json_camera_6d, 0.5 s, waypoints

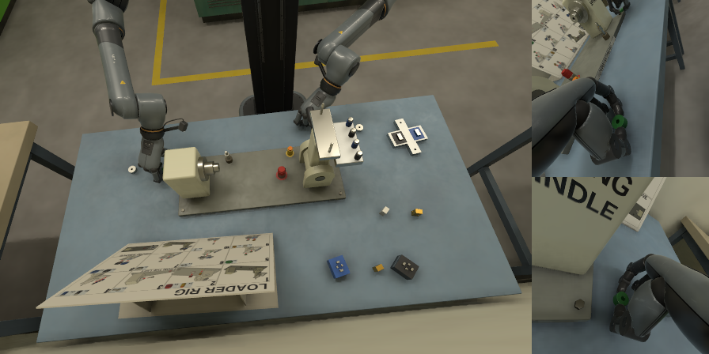R -326 -20 849, 6 40 92, -38 86 -35, 8, tips 17 29 107, 25 61 109, 6 45 63, -13 42 56. L 145 -190 894, 5 40 92, 73 -64 23, 8, tips 17 -29 107, 25 -61 109, 6 -45 63, -13 -42 57. Base. Camera 752, -5 -39 -92
{"right": {"position": [-0.326, -0.020, 0.849], "rotation": [0.923, 0.327, -0.203, -0.380, 0.857, -0.347], "gripper": 0.008, "thumb": [0.017, 0.029, 0.107], "index": [0.025, 0.061, 0.109], "middle": [0.006, 0.045, 0.063], "ring": [-0.013, 0.042, 0.056]}, "left": {"position": [0.145, -0.190, 0.894], "rotation": [-0.679, -0.659, 0.323, 0.732, -0.640, 0.234], "gripper": 0.008, "thumb": [0.017, -0.029, 0.107], "index": [0.025, -0.061, 0.109], "middle": [0.006, -0.045, 0.063], "ring": [-0.013, -0.042, 0.057]}, "base": [0.000, 0.000, 0.000]}

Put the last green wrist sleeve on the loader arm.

{"right": {"position": [-0.327, -0.023, 0.843], "rotation": [0.923, 0.328, -0.203, -0.380, 0.858, -0.346], "gripper": 0.000, "thumb": [0.018, 0.031, 0.106], "index": [0.025, 0.056, 0.107], "middle": [0.006, 0.045, 0.063], "ring": [-0.013, 0.043, 0.056]}, "left": {"position": [0.145, -0.192, 0.888], "rotation": [-0.679, -0.659, 0.323, 0.732, -0.641, 0.232], "gripper": 0.000, "thumb": [0.018, -0.031, 0.106], "index": [0.025, -0.057, 0.107], "middle": [0.006, -0.045, 0.063], "ring": [-0.013, -0.041, 0.058]}, "base": [0.000, 0.000, 0.000]}
